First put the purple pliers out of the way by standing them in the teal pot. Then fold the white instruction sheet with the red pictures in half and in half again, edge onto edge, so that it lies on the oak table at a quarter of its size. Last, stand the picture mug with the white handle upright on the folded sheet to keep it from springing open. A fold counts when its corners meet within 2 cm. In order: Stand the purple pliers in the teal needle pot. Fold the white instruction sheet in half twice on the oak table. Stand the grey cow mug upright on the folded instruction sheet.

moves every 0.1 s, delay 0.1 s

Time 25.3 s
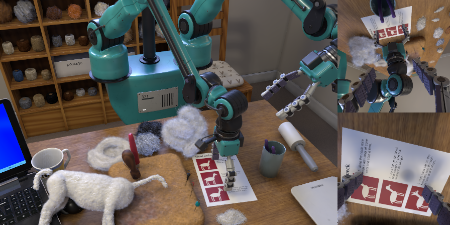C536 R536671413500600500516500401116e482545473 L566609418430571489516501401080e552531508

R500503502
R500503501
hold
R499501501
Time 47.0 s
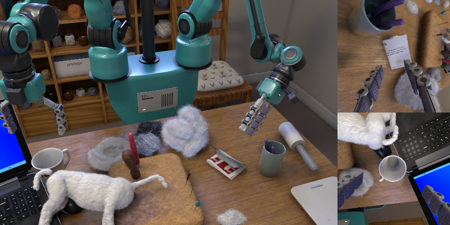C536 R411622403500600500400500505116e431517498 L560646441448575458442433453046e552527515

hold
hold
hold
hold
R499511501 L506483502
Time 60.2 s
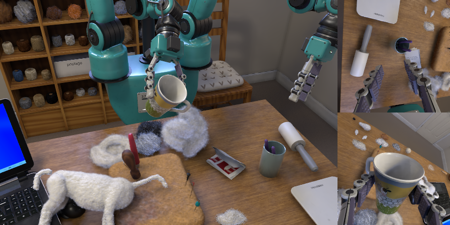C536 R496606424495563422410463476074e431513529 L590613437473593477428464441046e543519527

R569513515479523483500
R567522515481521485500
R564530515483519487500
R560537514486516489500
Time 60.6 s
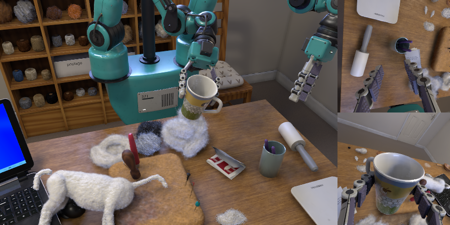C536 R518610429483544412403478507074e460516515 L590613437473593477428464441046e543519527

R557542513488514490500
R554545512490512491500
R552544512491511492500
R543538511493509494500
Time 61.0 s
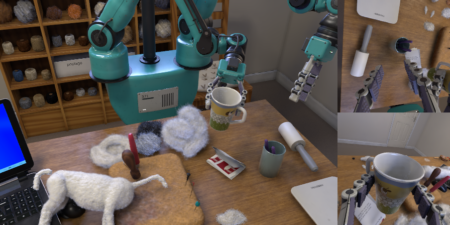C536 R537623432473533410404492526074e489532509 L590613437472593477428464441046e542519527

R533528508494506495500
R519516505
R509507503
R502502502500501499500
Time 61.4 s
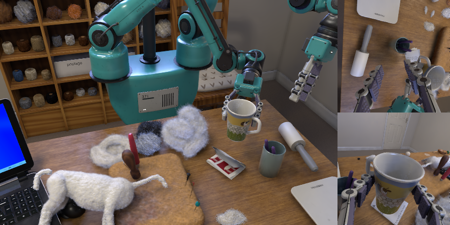C536 R550634435467528410406499534074e503546509 L590613437472593477428464441046e542519527

hold
R499498501
hold
R498499500
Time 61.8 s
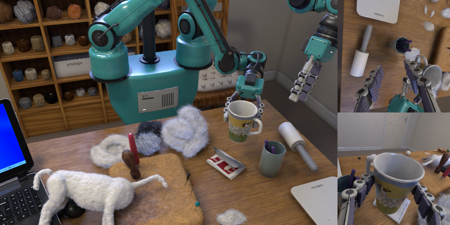C536 R550635435466529410406500535074e504547509 L590613437472593477428464441046e542519527

R495506497
R491514493
R486517489
R483517485
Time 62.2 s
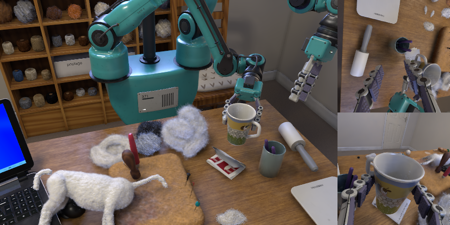C536 R549637434466528410406500535074e505548508 L590613437472593477428464441046e542519527

R481517484
R481519484
R483521487
R486522489
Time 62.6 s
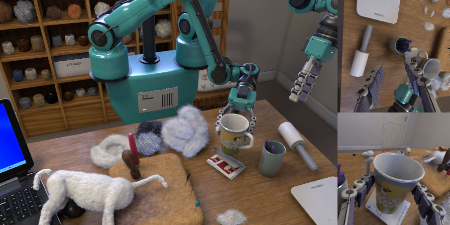C536 R544644429466528410406500535074e506551504 L590613437472593477428464441046e542519527

R489522492
R492521494
R494518496
R496515498
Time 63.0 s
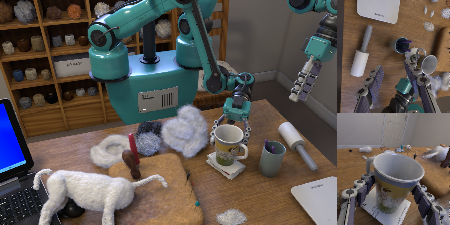C536 R540651426466528410406500535074e509556501 L590613437472593477428464441046e542519527

R497509500
R498504501
hold
hold
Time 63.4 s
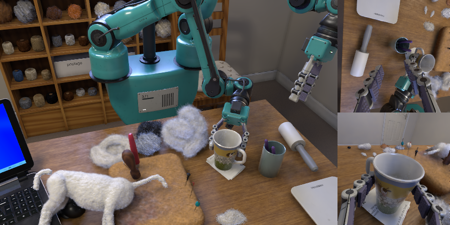C536 R540655425466528410406500535074e510559500 L590613437472593477428464441046e542519527

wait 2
R499499501
R499500500
R499501500
R499502500
R499502501
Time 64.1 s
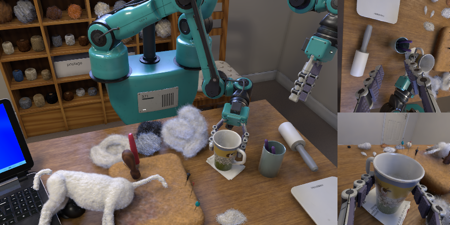C536 R540656425466528410406500535074e511560500 L590613437472593477428464441046e542519527

R499498501
hold
hold
hold
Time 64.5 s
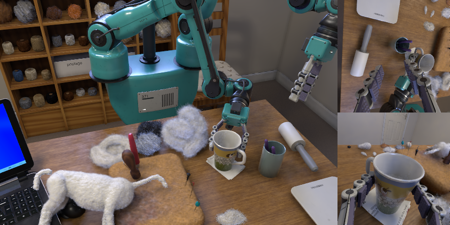C536 R540656425466528410406500535074e511560500 L590613437472593477428464441046e542519527

hold
hold
R499498501500500500526
hold
hold
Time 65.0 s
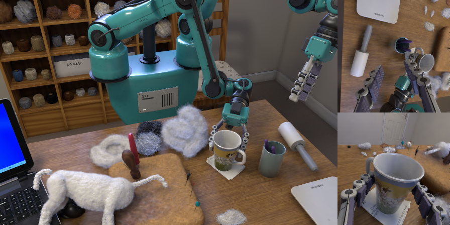C536 R540656425466528410406500535081e511560500 L590613437472593477428464441046e542519527

hold
hold
R502496510
R507491522
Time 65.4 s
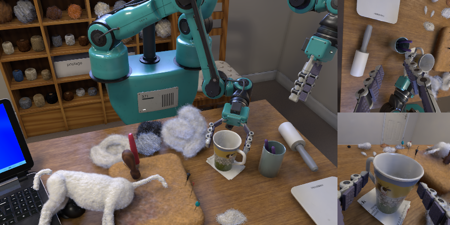C536 R540656426466529410406500535100e511560500 L590613437472593477428464441046e542519527

R511481532
R512470535
R511459532
R508451527
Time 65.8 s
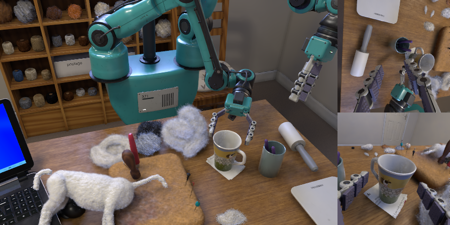C536 R543650435466529410406500535100e510557505 L590613437472593477428464441046e542519527

R506454520499500500500
R504462515
R502475509
hold
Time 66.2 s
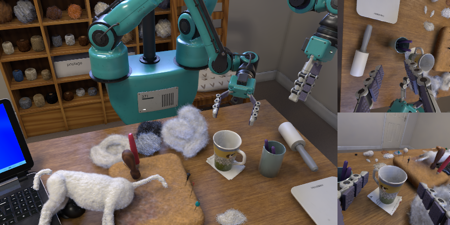C536 R546636441466529410406500535100e505547511 L590613437472593477428464441046e542519527

hold
hold
hold
hold
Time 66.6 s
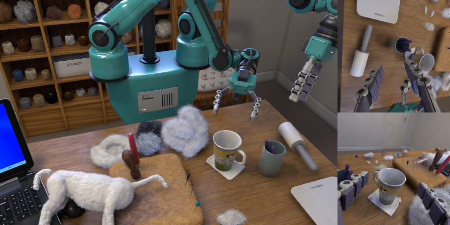C536 R546634442466528410406500535100e503545512 L590613437472593477428464441046e542519527

hold
hold
hold
hold
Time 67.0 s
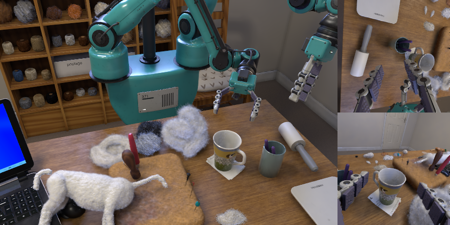C536 R546634442466528410406500535100e503545512 L590613437472593477428464441046e542519527

hold
hold
hold
hold
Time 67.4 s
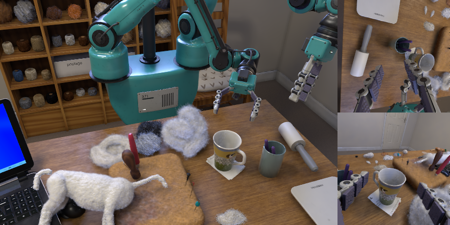C536 R546634442466528410406500535100e503545512 L590613437472593477428464441046e542519527

done
